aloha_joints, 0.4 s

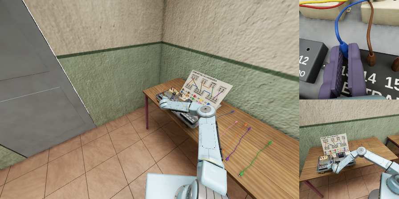R joints 23 84 67 82 57 -96 139, 801 5 96, 80 -49 -35, -52 -85 0, 9. Torso joints 584. Base. Camera 25 190 741, 76 5 -65, 6 -100 0
[0.409, 1.473, 1.165, 1.433, 0.989, -1.675, 2.424, 0.12, 0.584, 0.000, 0.000, 0.000]

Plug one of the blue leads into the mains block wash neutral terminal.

[0.407, 1.488, 1.153, 1.429, 0.975, -1.671, 2.436, 0.00, 0.584, 0.000, 0.000, 0.000]
